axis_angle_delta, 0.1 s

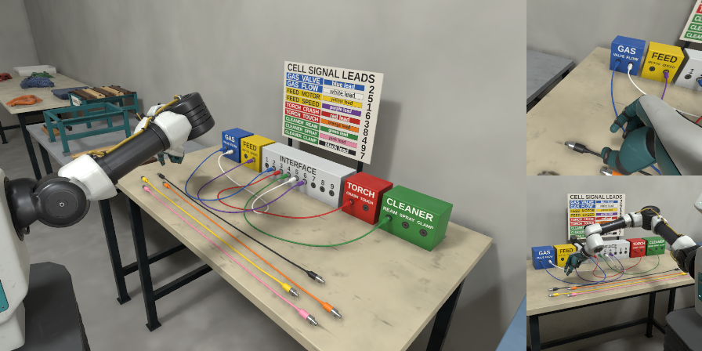R 518 -541 93, 49 7 -87, 15 -99 0, 13, tips 15 27 124, 15 67 125, 7 43 74, -10 40 66, -21 39 59. Base. Camera -680 -204 587, 77 -49 -42, -53 -85 1

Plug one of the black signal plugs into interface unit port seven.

position: 0.6 -0.2 -0.3; rotation: 0.18 -0.33 -0.93 0.1; gripper: 1.3; thumb: 0.0 0.0 0.0; index: 0.0 -0.1 0.0; middle: 0.0 0.0 0.0; ring: 0.0 0.0 0.0; little: 0.0 0.0 0.0
base: 0.0 0.0 0.0
